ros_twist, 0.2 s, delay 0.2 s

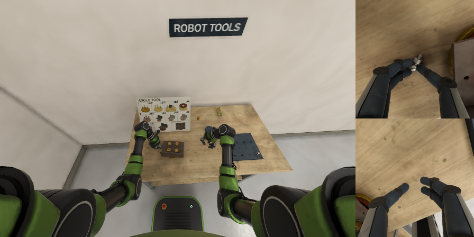R 502 -218 77, 0 0 -100, -40 -92 0, 23, tips 0 -20 146, 12 20 147, -12 20 147. L 511 170 18, 0 0 -100, -42 -91 -1, 9, tips 0 13 145, 12 -13 146, -12 -13 146. Base. Head 0 52. Camera 109 0 887, 62 0 -79, 0 -100 0

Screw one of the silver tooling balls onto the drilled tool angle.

right_twist: {linear: {x: 0.000, y: 0.000, z: 0.000}, angular: {x: 0.00, y: 0.00, z: 0.00}}
right_gripper: {position: 0.023}
right_thumb: {thumb_x: 0.000, thumb_y: 0.000, thumb_z: 0.000}
right_index: {index_x: 0.000, index_y: 0.000, index_z: 0.000}
right_middle: {middle_x: 0.000, middle_y: 0.000, middle_z: 0.000}
left_twist: {linear: {x: 0.000, y: -0.003, z: 0.006}, angular: {x: 0.00, y: 0.00, z: 0.00}}
left_gripper: {position: 0.000}
left_thumb: {thumb_x: 0.000, thumb_y: 0.000, thumb_z: 0.000}
left_index: {index_x: 0.000, index_y: 0.000, index_z: 0.000}
left_middle: {middle_x: 0.000, middle_y: 0.000, middle_z: 0.000}
cmd_vel: {linear: {x: 0.000, y: 0.000}, angular: {z: 0.00}}
head: {pan: 0.00, tilt: 0.00}
